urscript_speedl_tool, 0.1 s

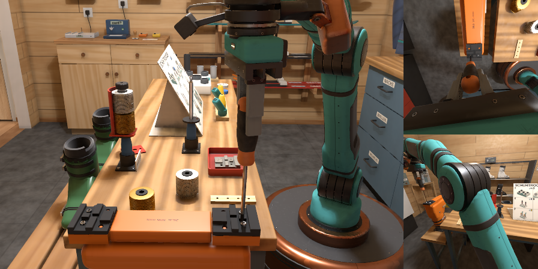R 68 175 484, 3 100 -1, -17 1 99, 31. Camera 1292, 0 37 93, 100 -1 0

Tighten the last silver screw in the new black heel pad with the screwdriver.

speedl(in_tool([-0.004, 0.006, 0.001, -0.01, -0.01, -0.07]), a=5)
rq_move(205)
